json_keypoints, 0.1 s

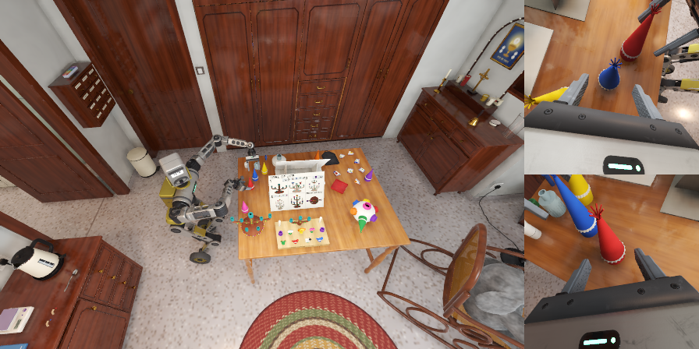R 464 167 66, 55 46 -69, 65 -76 0, 78. L 518 316 102, 10 -59 -80, -99 -12 -4, 78. Base. Camera 685 -929 1517, -5 64 -77, 100 3 -4
{"right": {"points": [398.0, 110.9, 149.5, 432.1, 204.0, 66.0, 495.7, 129.4, 66.3]}, "left": {"points": [505.7, 387.8, 197.6, 469.1, 310.6, 100.1, 566.6, 322.3, 103.7]}, "base": [0.0, 0.0, 0.000]}

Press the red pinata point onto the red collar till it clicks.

{"right": {"points": [398.0, 110.8, 149.8, 432.1, 203.9, 66.3, 495.7, 129.2, 66.6]}, "left": {"points": [503.5, 392.9, 175.6, 468.2, 312.1, 80.5, 564.9, 328.9, 81.0]}}
